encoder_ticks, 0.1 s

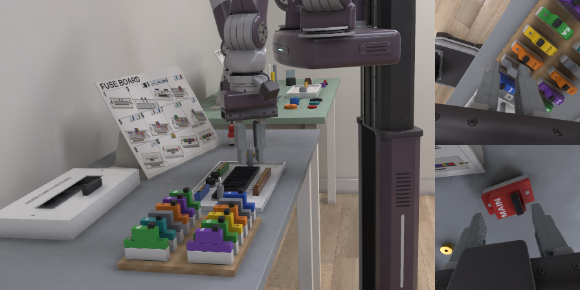R joints 36 39 40 115 0 -15 -9, 245 -324 97, 0 0 -100, -45 -89 0, 62. L joints 56 37 31 90 1 22 -138, 283 510 169, 0 0 -100, 99 14 0, 23. Torso joints 850. Base. Camera 378 1518 427, -3 -97 -22, -100 5 -6
2462,2494,2507,3359,2047,1877,1941,62,2680,2465,2397,3076,2058,2302,475,23,850,0,0,2048

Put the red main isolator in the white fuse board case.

2461,2507,2503,3343,2048,1885,1872,62,2679,2464,2397,3076,2057,2302,475,23,850,0,0,2048
